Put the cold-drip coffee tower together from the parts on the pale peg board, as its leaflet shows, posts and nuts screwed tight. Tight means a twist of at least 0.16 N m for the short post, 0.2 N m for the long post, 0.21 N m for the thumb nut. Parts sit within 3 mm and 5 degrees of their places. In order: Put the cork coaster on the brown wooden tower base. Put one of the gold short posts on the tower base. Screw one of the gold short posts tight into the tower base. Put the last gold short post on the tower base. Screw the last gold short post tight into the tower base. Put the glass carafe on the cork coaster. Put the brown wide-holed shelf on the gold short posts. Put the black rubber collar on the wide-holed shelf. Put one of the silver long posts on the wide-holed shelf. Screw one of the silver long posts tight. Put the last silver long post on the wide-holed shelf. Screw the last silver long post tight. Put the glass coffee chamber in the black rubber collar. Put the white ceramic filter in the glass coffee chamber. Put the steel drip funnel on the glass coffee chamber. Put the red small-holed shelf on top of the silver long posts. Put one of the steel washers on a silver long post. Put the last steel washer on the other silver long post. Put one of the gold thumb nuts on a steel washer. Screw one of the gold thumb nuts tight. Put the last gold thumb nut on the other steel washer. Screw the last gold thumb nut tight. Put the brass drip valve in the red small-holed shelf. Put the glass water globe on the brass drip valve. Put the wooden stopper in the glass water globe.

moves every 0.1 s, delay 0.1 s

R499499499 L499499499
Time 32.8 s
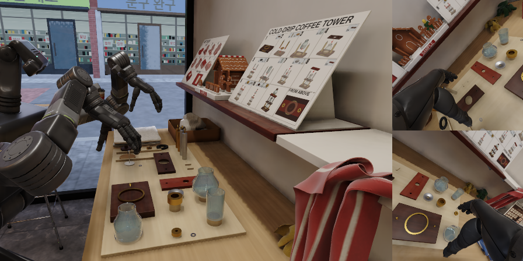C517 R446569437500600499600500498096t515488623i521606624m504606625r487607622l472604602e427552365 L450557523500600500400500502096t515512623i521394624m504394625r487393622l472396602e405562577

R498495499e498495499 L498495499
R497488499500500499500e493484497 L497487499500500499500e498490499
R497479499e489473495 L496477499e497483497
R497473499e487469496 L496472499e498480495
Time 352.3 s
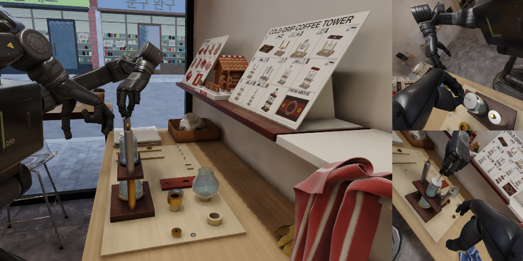C517 R435549410501600500583500556073t515503624i524591625m506591625r490541565l478539559e386508323 L447547459493600493535509593002t515464624i524448625m506446625r490457556l478459551e419517544

L499513502498500498500e498505506
L499520502e497507508
L499523501
L499526500
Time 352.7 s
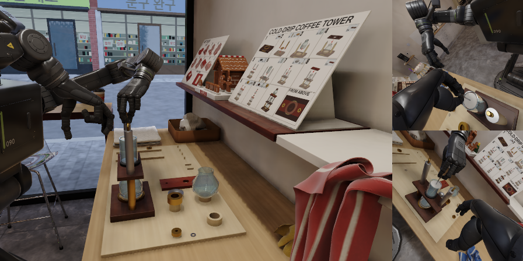C517 R434549410501600500583500556073t515503624i524591625m506591625r490541565l478539559e386508323 L448556459494599492535510593002t515464624i524448625m506446625r490457556l478459551e419520546

L499526500
L499523500
L499518501
L499511501e500502502
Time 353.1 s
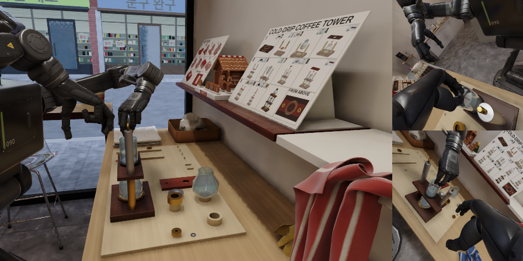C517 R435549410501600500583500556073t515503624i524591625m506591625r490541565l478539559e386508323 L448566459494599492535510593002t515464624i524448625m506446625r490457556l478459551e420525547

L499506501
hold
L499500500
L499499500
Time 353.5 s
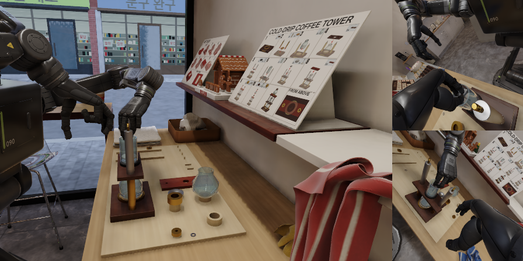C517 R435549410501600500583500556073t515503624i524591625m506591625r490541565l478539559e386508323 L448568459494599492535510593002t515464624i524448625m506446625r490457556l478459551e419525547

hold
Lt500491497i499504499m500505497
Lt500496499i499501500m500502499
Lt500501500i500499500m500499500
Lt500501500m500499500
Lt500502500i500498500m500498500
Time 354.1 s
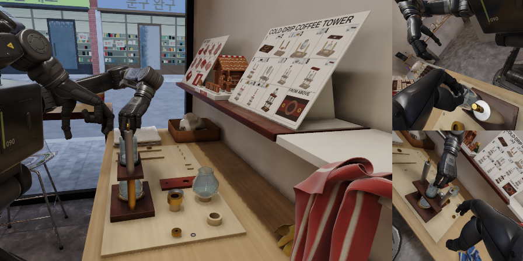C517 R435549410501600500583500556073t515503624i524591625m506591625r490541565l478539559e386508323 L448568459494599492535510593005t515466624i524447626m506444625r490457556l478459551e419525547

Lt500502500i500498500m500498500
Lt500504500i500496500m500496500
Lm500495500
Lt500504500
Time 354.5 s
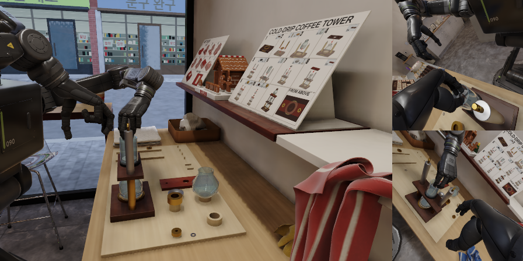C517 R434549410501600500583500556073t515503624i524591625m506591625r490541565l478539559e386508323 L448567459494599492535510593009t515468624i524444626m506443624r490457556l478459551e419525547

Lm500495501
Lt501504500
L499494500m500495502
L499486500
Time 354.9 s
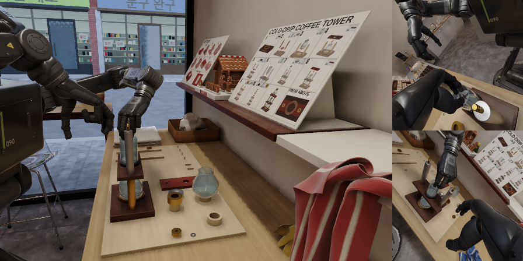C517 R434549410501600500583500556073t515503624i524591625m506591625r490541565l478539559e386508323 L448567459494599492535510593014t515470624i524443626m506439625r490457556l478459551e419525547

L499482500m500498501
L499484501t500498501i500496500m500501500r500501502l501502502
L498489501t500496501r500502506l501502506
L498493501r500501504
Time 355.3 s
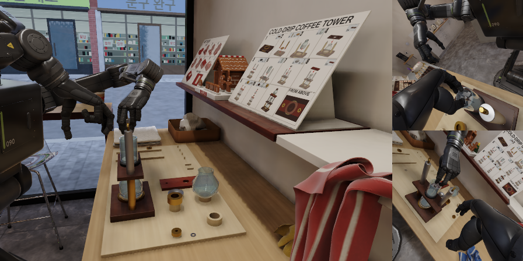C517 R434549410501600500583500556073t515503624i524591625m506591625r490541565l478539559e386508323 L448561459494599492535510593016t515470625i524440626m506438626r490458558l479460554e419523547

Li499499500m500501500r500503504
Lr500502504l500500502
L499499500l500500502
hold
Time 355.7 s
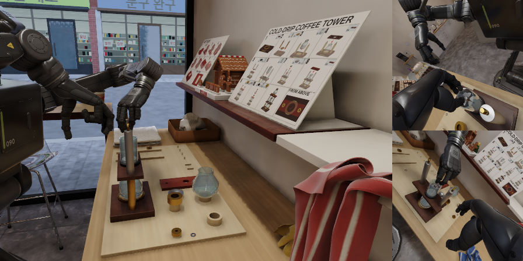C517 R435549410501600500583500556073t515503624i524591625m506591625r490541565l478539559e386508323 L447560459494599492535510593014t516468625i523439626m506439626r490461564l479461558e419523547

Lt499501500i500499500m500499500r500499502l500500502
L504493504500501499500t499506500i500494500m500494500
L512487509501502499500t500512500i500488500m500488500
L527490516502503498500t500516500i500484500m500484500e505497491
L541501522502503497500t500517500i500483500m500483500e509500487
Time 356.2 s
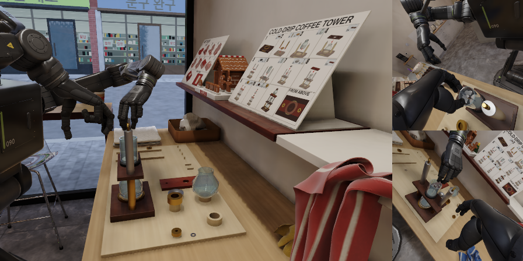C517 R434549410501600500583500556073t515503624i524591625m506591625r490541565l478539559e386508323 L451557461495600493537509592031t515476625i523430626m506430626r490460566l479461560e420522545

L545518514502499498500t500518500i500483500m500483500e512507485
L541534500502493498500t500516500i500485500m500485500e513513484
L533547496502495498500t500510499e516522483
L528553500501503498500e516525481
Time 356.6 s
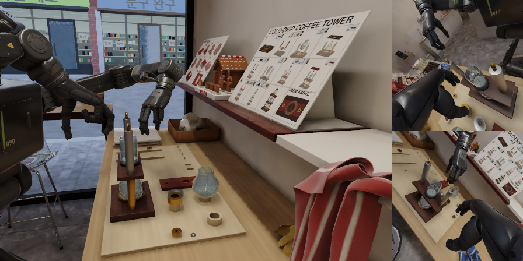C517 R435549410501600500583500556073t515503624i524591625m506591625r490541565l478539559e386508323 L470567465498600495534505594073t515497625i523409626m506409626r490460566l479461560e426527538

L524555505501510498500
L522555508502512498500
L521553508502512499500
L521554508502512499500e514529463
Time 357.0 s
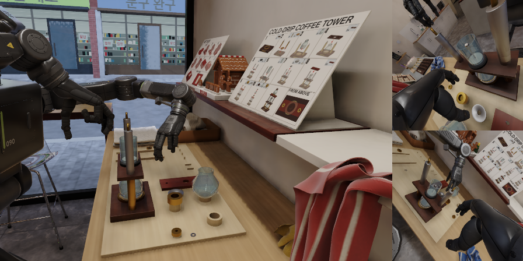C517 R435549410501600500583500556073t515503624i524591625m506591625r490541565l478539559e386508323 L481590468499600497546503589078t515500624i523407626m506407626r490460566l479461560e432540527

L517550506502510499500
L511543505502506498500
L504534503501503499500
L500525502
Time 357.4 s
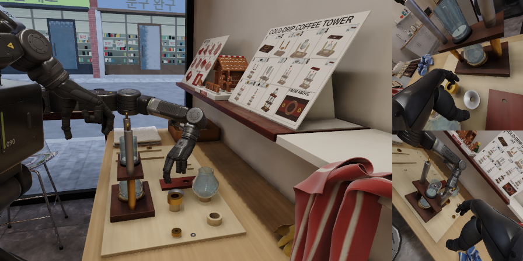C517 R435549410501600500583500556073t515503624i524591625m506591625r490541565l478539559e386508323 L487611470500600499557501582078t515500624i523407626m506407626r490460566l479461560e435551515

L498514501
L498506501
L498501501
hold
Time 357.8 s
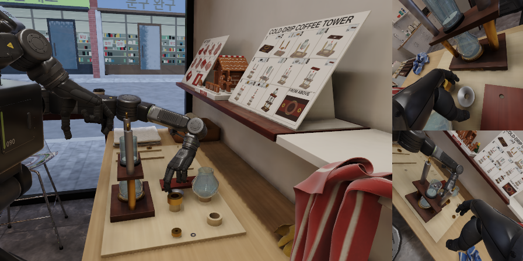C517 R434549410501600500583500556073t515503624i524591625m506591625r490541565l478539559e386508323 L487617470499600500557501582078t515500624i523407626m506407626r490460566l479461560e435553515

hold
hold
L499507501
L498516501
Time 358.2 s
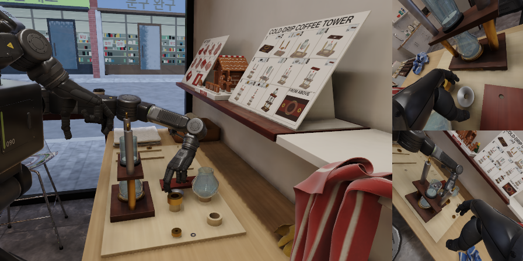C517 R434549410501600500583500556073t515503624i524591625m506591625r490541565l478539559e386508323 L487617470500600500557501582078t515500624i523407626m506407626r490460566l479461560e435554515

L498520501
L498517501500500499500
L498510501
hold
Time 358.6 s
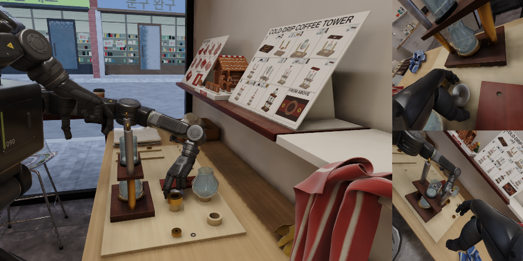C517 R435549410501600500583500556073t515503624i524591625m506591625r490541565l478539559e386508323 L486625470500600500557500582078t515500624i523407626m506407626r490460566l479461560e434558514

hold
Lt500496500i500501499m500502499
Lt500494500i500503499m500505499
Lt500494500i500504500m500505500
Lt500494500i500506500m500505500
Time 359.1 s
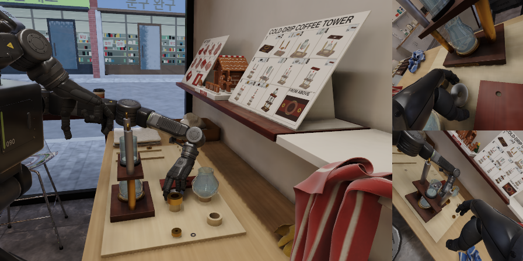C517 R434549410501600500583500556073t515503624i524591625m506591625r490541565l478539559e386508323 L486625471500600500557500582071t515495624i523409625m506410625r490460566l479461560e434558514

Lt500495500i500506500m500505500
Lt500495500i500505500m500505500
Lt500495500i500506500m500505500
Lt500496500i500506500m500505500
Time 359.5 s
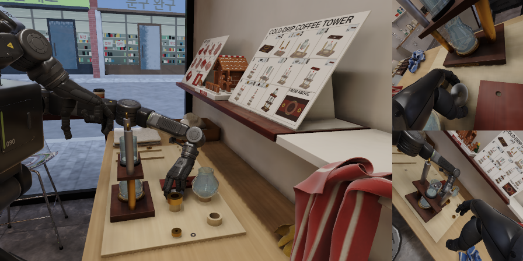C517 R434549410501600500583500556073t515503624i524591625m506591625r490541565l478539559e386508323 L486625471500600500557500582058t515489624i523416625m506416625r490460566l479461560e434558514

Lt500496500i500505500m500505500
Lt500501500i500499500m500501500
Lt500495500i500502500m500501500l500500499
Lt501489499i500504500m500503499r500500497l500500497
Lt501484499i500507500m500506499l501500497
Lr500500497
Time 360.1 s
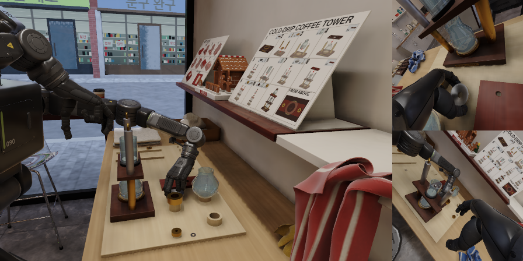C517 R435549410501600500583500556073t515503624i524591625m506591625r490541565l478539559e386508323 L486625471500600500557500582052t515486624i524419625m506419625r490460564l479461557e434558514

Lt501485498i499509499m500508499r500500497l501499498
Ll501500498
Lr500500497l500500498
L499497500r500500497l500500498
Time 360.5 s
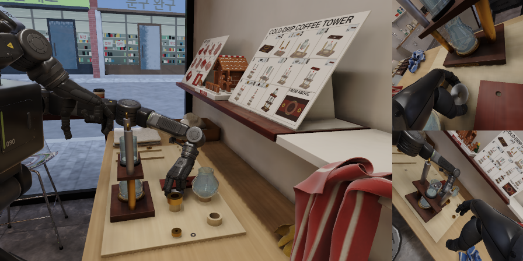C517 R434549410501600500583500556073t515503624i524591625m506591625r490541565l478539559e386508323 L486625471500600500557500582051t515486624i524420625m506420625r491460561l479460555e434558514

L499485500e501489503
L499471501r500499498l500499498e502481508
L499460501e501477509
L499455500e500477508
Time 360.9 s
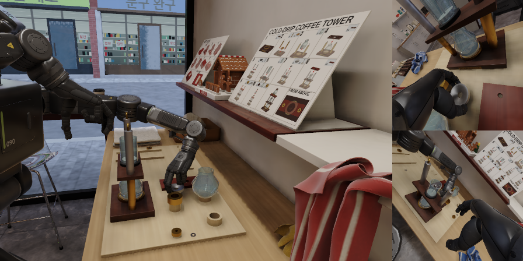C517 R434549410501600500583500556073t515503624i524591625m506591625r490541565l478539559e386508323 L486615470500600500557500582051t515486624i523420625m506420625r491459558l479459553e435552517

L498452500r499499499l500499498e500475508
L495452499e499476509
L491452498e497475511
L487453497500499501500r500499499e494476513
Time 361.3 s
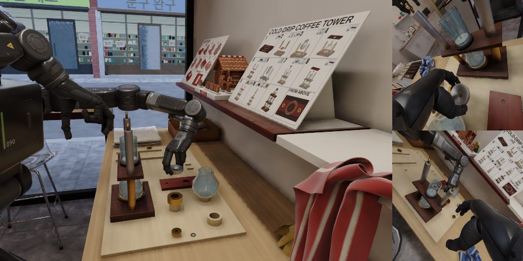C517 R435549410501600500583500556073t515503624i524591625m506591625r490541565l478539559e386508323 L485595470501600500557500582051t515486624i523420625m506420625r490458557l478458551e434541521

L480448495e493473516
L474446493500499500500e490471519
L468445492500498500500e488472521
L463445491e486472520
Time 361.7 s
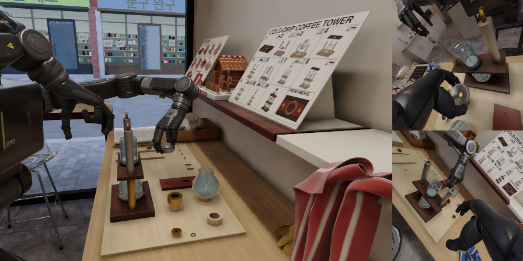C517 R434549410501600500583500556073t515503624i524591625m506591625r490541565l478539559e386508323 L475573467501600500556499583051t515486624i523420625m506420625r490458556l478458551e430529530

L460448491499498501500e484472518
L458448490499498500500
L456448488500498500500
L456457487500498501500
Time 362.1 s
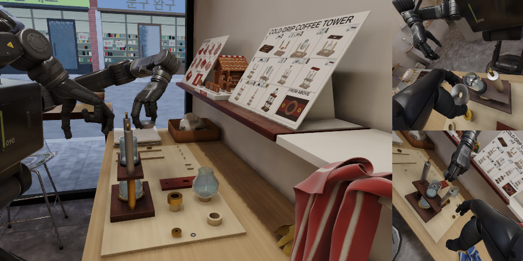C517 R434549410501600500583500556073t515503624i524591625m506591625r490541565l478539559e386508323 L457551462501600500553499585051t515486624i523420625m506420625r490458556l478458551e423517537

L466492490500498501500e491494511
L478528494e495507513
L490541499
L498531501
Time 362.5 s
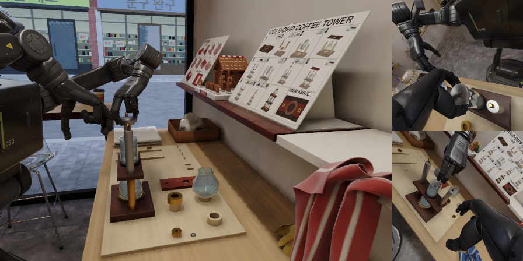C517 R434549410501600500583500556073t515503624i524591625m506591625r490541565l478539559e386508323 L447556459501600500552499586051t515486624i523420625m506420625r490458556l478458551e421518541

L500518501
L499507500
hold
hold
